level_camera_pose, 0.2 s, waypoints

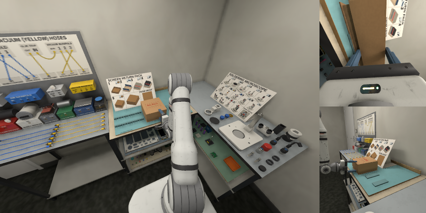R 2 627 645, -37 14 92, -4 -99 13, 73. Base. Head -22 40. Camera 695, 0 64 77, 100 0 0
R501657411463514592496401513073 B500500500 E500500

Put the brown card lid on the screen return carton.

R501657411463513592496401512087
